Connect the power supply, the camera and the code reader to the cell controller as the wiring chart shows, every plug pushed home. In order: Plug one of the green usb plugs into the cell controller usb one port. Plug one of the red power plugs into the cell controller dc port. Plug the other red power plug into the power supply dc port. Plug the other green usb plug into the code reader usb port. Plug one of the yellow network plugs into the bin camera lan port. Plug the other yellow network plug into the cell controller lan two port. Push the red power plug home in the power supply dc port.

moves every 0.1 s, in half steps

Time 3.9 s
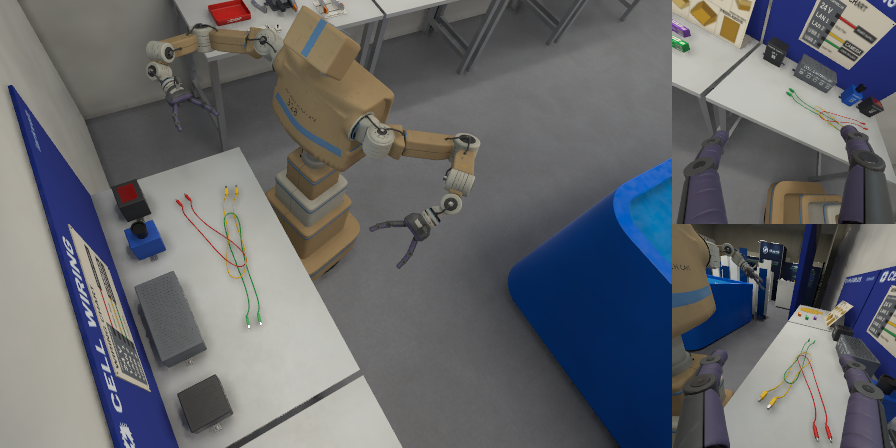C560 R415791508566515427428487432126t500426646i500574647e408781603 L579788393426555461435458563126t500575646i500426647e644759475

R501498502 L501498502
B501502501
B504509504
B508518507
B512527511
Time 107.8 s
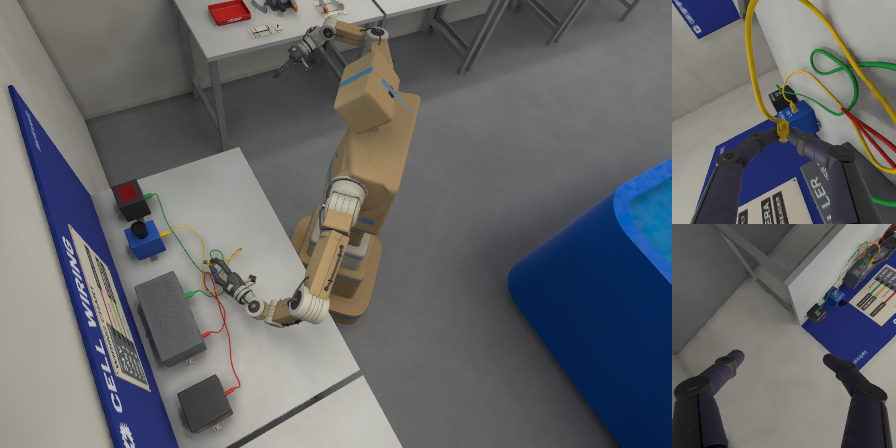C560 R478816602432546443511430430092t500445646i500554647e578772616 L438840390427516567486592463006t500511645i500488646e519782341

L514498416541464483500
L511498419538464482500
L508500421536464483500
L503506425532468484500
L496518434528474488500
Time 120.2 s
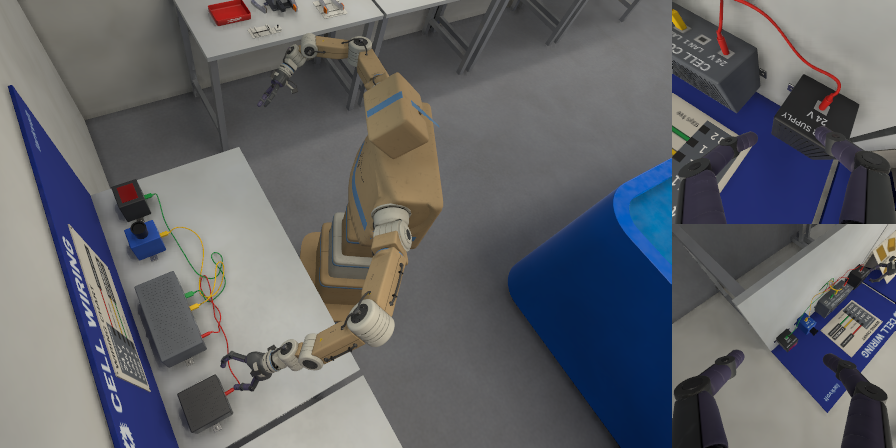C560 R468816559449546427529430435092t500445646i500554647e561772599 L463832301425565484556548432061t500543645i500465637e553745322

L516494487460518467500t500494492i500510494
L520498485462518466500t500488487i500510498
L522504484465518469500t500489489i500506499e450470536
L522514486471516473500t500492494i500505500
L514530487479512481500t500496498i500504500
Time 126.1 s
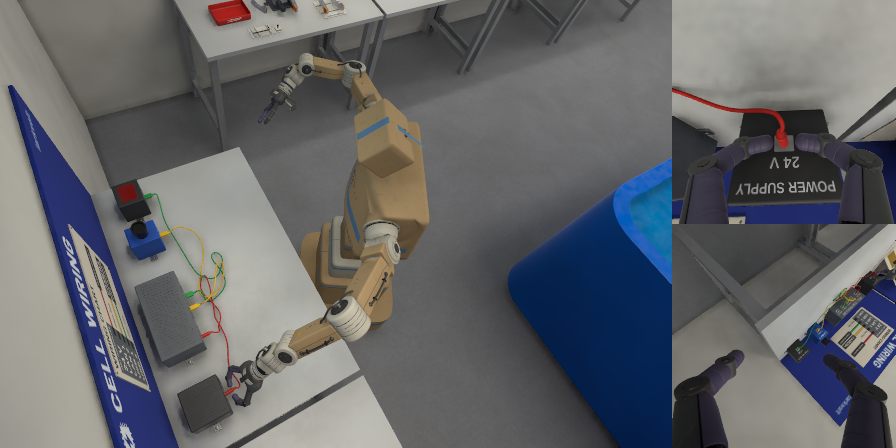C560 R468841560449546427529430435092t500445646i500554647e560800598 L463854292445577468549499413022t500520630i500481630e543763327

L496506500
L500500500
hold
hold
Lt500494500i500504500
hold
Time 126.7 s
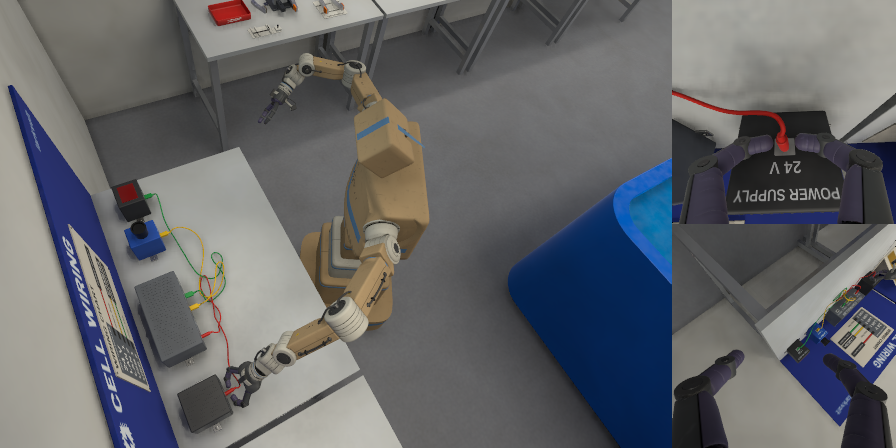C560 R468841560449546427529430435092t500445646i500554647e560800598 L462855291444577468549499413020t500518630i500482630e542764327

Li500505500
Lt500497500i500505500
Li500505500
Lt500497500i500499500
Lt500499499i500504498
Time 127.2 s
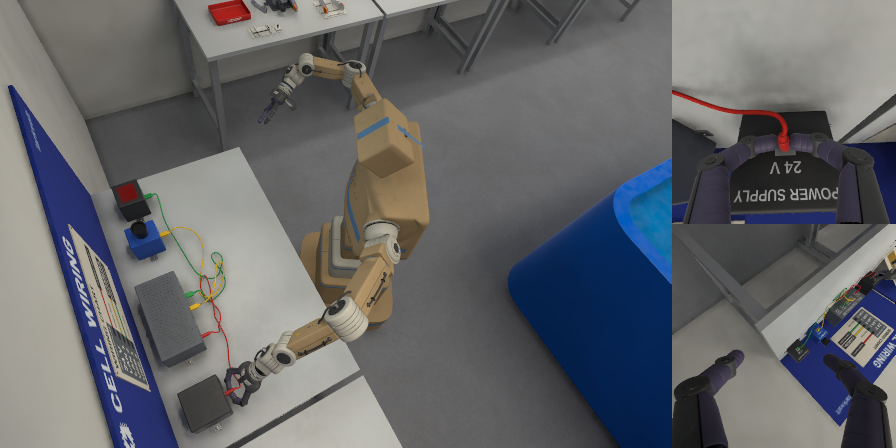C560 R468841560449546427529430435092t500445646i500554647e560800598 L462855292444577468549499413009t500513630i500487631e542764327

Lt500492494i500515491
Lt500487490i500524484
Lt500485489i500525482
Lt500484489i500525482
hold
L502496499500502500500
L502496499500504500500
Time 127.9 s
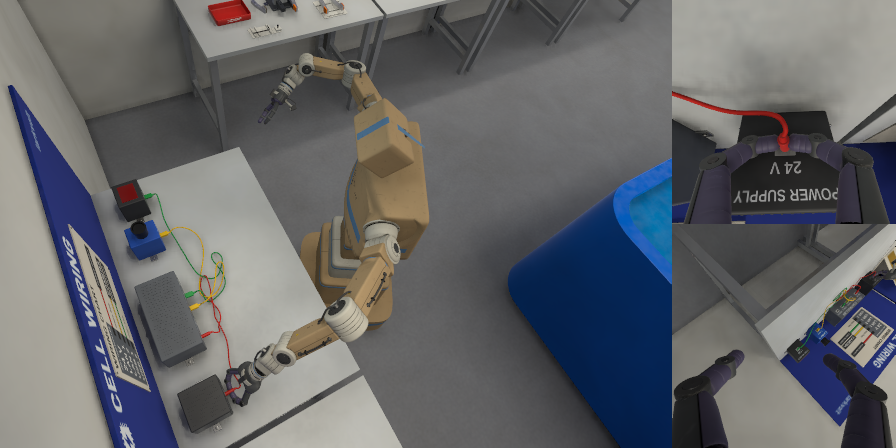C560 R468841560449546427529430435092t500445646i500554647e560800598 L462855291444577469548499412006t500511629i500489630e542764327

L499496498500504500500
hold
L497496497
L496496495
hold
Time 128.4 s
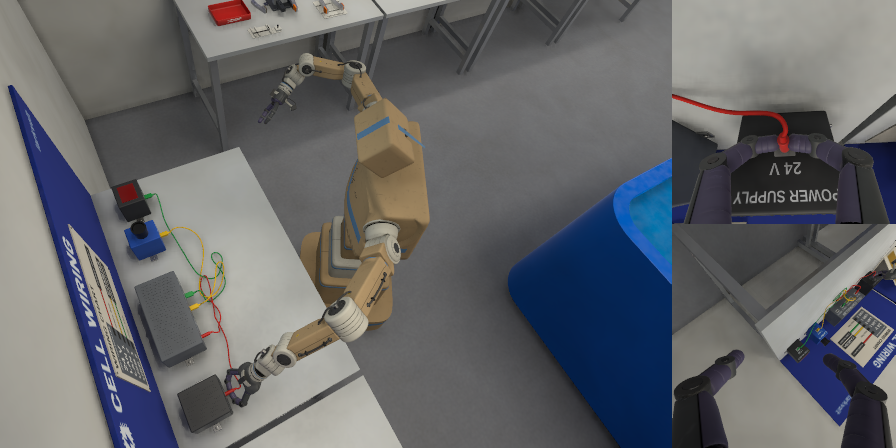C560 R468841560449546427529430435092t500445646i500554647e560801598 L462855291444577470547499412006t500511629i500489630e542764327

L494494496
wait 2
L497494497
L497496497t500488492i500520487
L498496496t500496498i500508497
L499496498t500501500i500499500
L502494499t500503500i500497500
L504492500t500505500i500495500
L510482502
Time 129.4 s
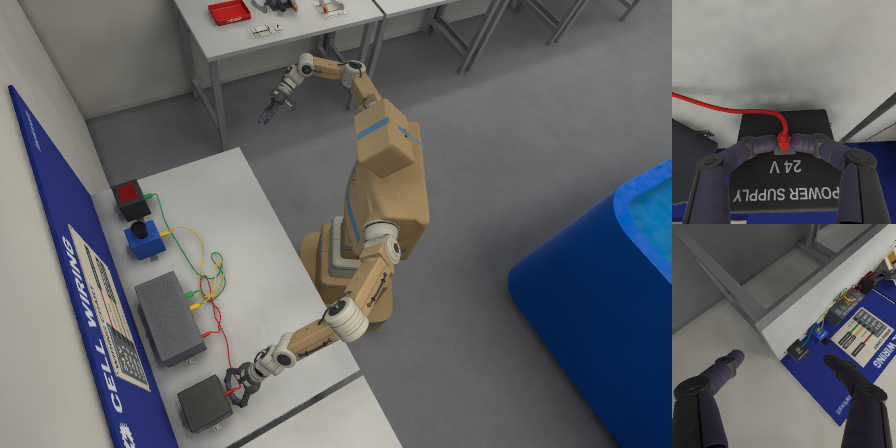C560 R468841560449546427529430435092t500445646i500554647e560801598 L462855291444577470547499412011t500514629i500486630e543764327

L516474508t500505500i500495500
L524462511
L527456512t500505501i500495501
L525448513t500514501i500486501
L521446513t500505501i500495501e524460511
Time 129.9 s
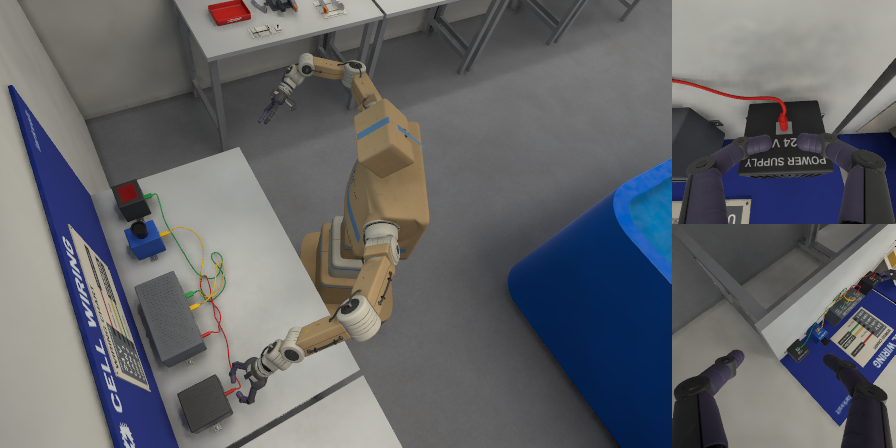C560 R468841560449546427529430435092t500445646i500554647e560800598 L467846294444577470547499412030t500524630i500477631e550757327

L520444511t500510502i500486505e523460514
L520444511t500507504i500491505e523460514
L521442509t500512511i500480514e525462513
L521442509t500510509i500493506e526464515
L519442509t500513510i500486508e525466518
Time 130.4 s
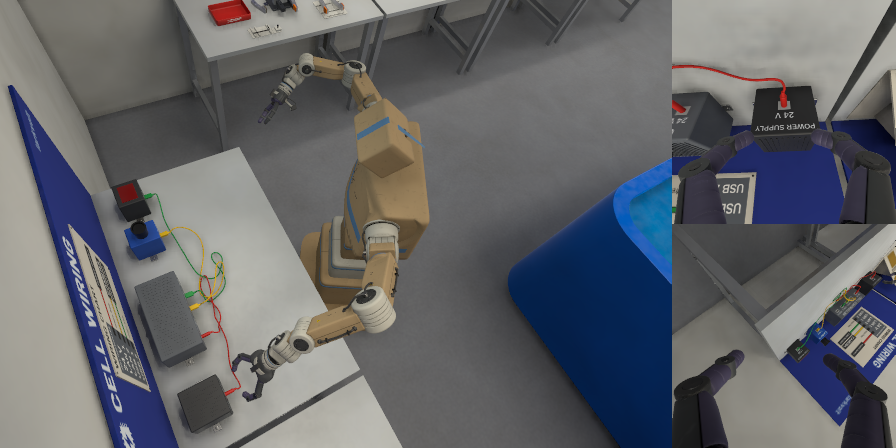C560 R468841560449546427529430435092t500445646i500554647e560801598 L472831297444577470547499412066t500540640i500457643e558746330

L518446507t500506504i500500502e523468519
L516454506t500508503i500489503e518474516
L511464506t500520501i500481501e512480512
L506480504t500525501i500474501e505490507
Le499496503
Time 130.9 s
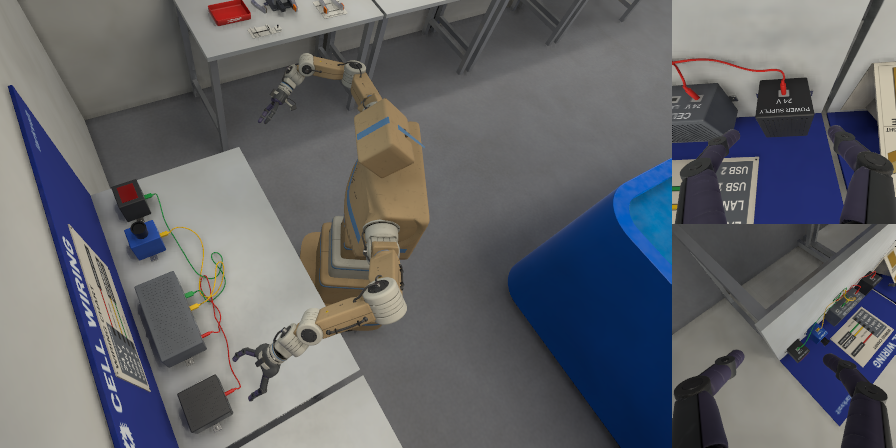C560 R468841560449546427529430435092t500445646i500554647e560801598 L475822298444577469547499412103t500560647i500440647e563740333

Lt500508500
Lt500505499
Lt500502500
hold
hold
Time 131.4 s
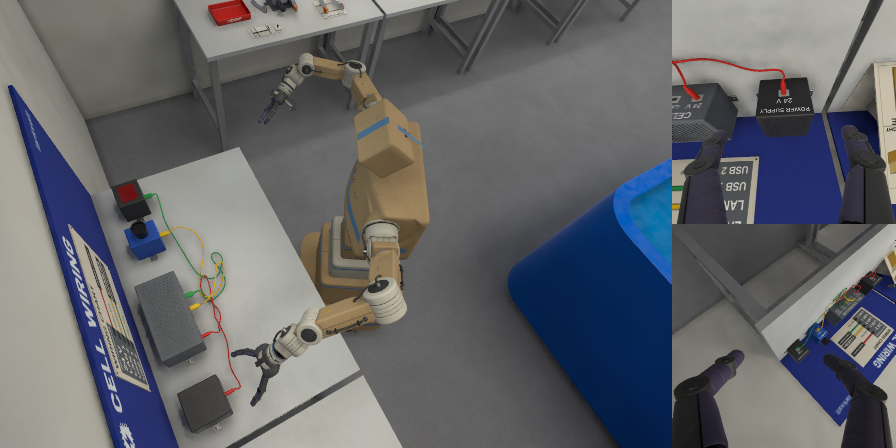C560 R468841560449546427529430435092t500445646i500554647e560801598 L475821298444577470547499412126t500575646i500426647e563740334

hold
hold
hold
hold
hold
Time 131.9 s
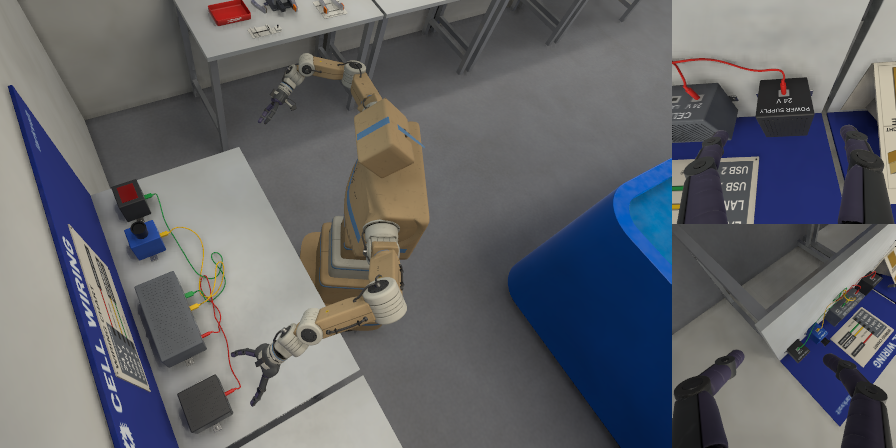C560 R468841560449546427529430435092t500445646i500554647e560801598 L475821298444577470547499412126t500575646i500426647e563740334

hold
hold
hold
hold
hold
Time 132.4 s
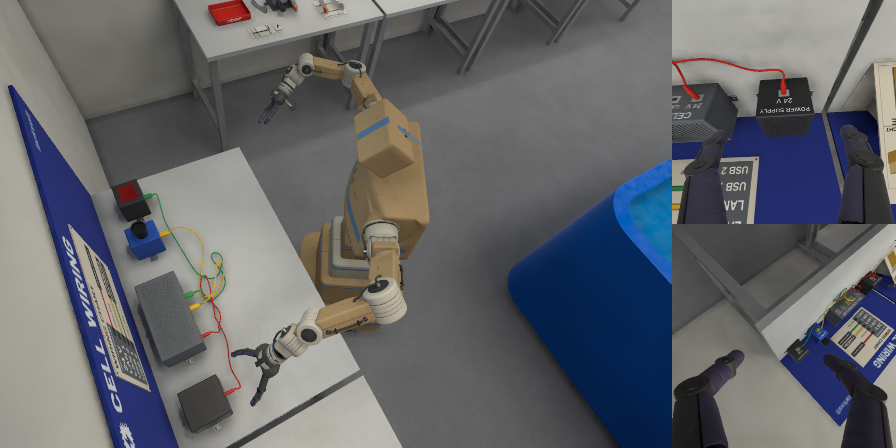C560 R468841560449546427529430435092t500445646i500554647e560801598 L475821298444577470547499412126t500575646i500426647e563740334

done
